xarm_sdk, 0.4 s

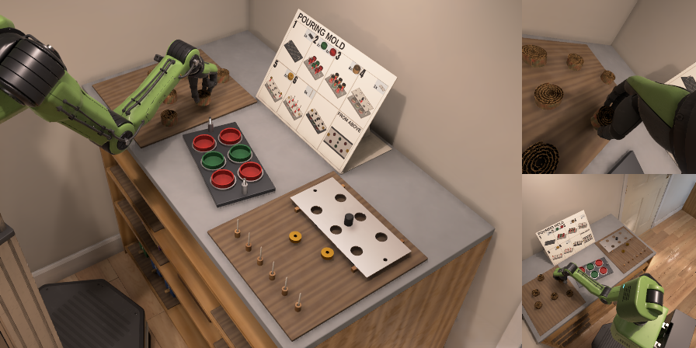R 624 -85 71, 0 0 -100, 98 20 0, 42, tips 15 16 125, 24 73 125, 6 74 125, -10 41 61. Base. Camera -413 -1092 1120, 58 43 -69, 61 -79 1
arm.set_servo_cartesian([624.1, -84.9, 70.6, 179.9, -0.1, 101.6])
arm.set_gripper_position(372)
arm.move_thumb(15.4, 16.5, 124.5)
arm.move_index(24.1, 72.9, 125.3)
arm.move_middle(6.1, 74.0, 125.1)
arm.move_ring(-10.1, 40.5, 60.8)
base.move(0.0, 0.0, 0.0)

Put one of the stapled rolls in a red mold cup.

arm.set_servo_cartesian([601.1, -144.9, 112.2, 179.7, 0.0, 91.7])
arm.set_gripper_position(244)
arm.move_thumb(16.4, 34.6, 121.5)
arm.move_index(22.9, 63.5, 123.4)
arm.move_middle(6.0, 64.4, 122.4)
arm.move_ring(-10.1, 42.0, 57.1)
